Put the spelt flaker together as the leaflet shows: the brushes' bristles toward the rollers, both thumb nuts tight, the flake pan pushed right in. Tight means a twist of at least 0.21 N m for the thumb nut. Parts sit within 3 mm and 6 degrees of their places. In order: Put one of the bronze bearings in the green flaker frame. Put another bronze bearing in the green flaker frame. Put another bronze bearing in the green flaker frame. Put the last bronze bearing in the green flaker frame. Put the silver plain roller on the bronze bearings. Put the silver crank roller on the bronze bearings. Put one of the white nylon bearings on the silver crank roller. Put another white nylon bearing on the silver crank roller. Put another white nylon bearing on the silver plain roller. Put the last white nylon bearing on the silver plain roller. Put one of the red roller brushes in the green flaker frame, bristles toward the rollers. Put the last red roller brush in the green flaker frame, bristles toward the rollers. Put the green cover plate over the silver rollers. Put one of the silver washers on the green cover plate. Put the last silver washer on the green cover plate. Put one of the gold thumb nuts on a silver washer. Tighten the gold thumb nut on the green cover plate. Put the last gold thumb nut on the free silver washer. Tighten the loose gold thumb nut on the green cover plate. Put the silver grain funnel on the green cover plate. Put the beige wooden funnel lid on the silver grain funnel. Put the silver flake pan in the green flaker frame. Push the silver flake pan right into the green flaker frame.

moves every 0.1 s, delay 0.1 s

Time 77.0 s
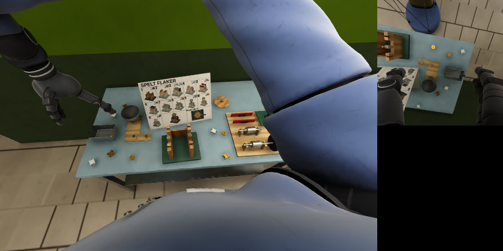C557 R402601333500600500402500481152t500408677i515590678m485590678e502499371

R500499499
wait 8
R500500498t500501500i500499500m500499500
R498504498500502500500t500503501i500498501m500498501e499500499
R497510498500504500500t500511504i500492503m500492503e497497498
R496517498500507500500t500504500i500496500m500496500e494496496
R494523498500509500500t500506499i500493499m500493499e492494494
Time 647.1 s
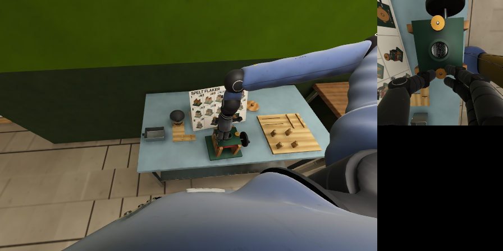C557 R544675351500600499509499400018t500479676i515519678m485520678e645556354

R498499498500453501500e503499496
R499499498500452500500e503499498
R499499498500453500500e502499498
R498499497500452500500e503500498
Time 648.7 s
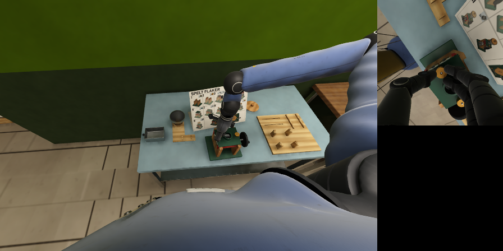C557 R544676350500600499547500589014t500481677i515518678m485517678e644555355

R499499499500500500500
hold
hold
R499500498
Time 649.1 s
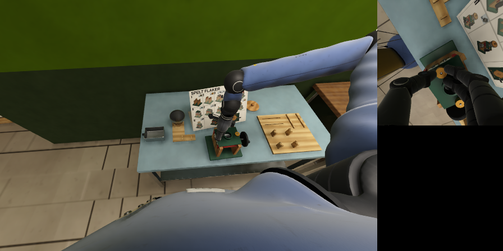C557 R544674350500600499545500589014t500481677i515518678m485517678e644553355

R499500498500503500500
R499500499500510500500
R499501499500518500500
R499500499500526500500m500500499
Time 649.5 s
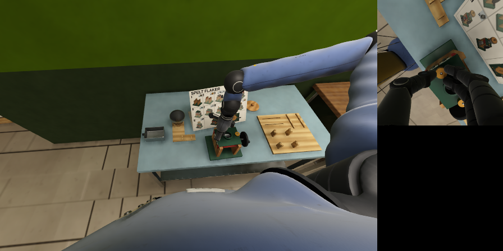C557 R544675350500600499554501584014t500481677i515518678m485517679e645554355

R499500499500531499500i500500499
R499500499500533499500
R498500499500533500500
R499500499501533500500
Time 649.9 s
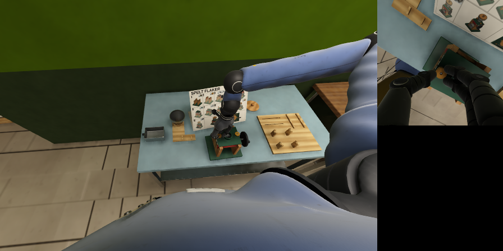C557 R544675350500600499585500552015t500481677i515518677m485518678e645555355

R499500499501533499500
R499500499500532499500i500500501m500500501
R499500499500533500500
R500500499500533500500
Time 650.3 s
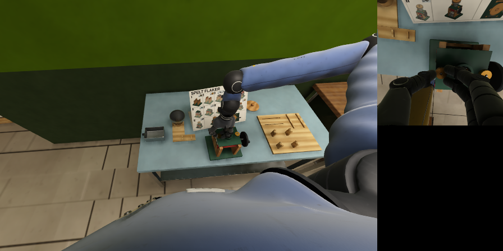C557 R544675351500600499600500506015t500480677i515518678m485518678e645557355

R500500499500533500500m500499500
R499500499500533500500
R499500499500533499500
R500500499500533499500t500502499
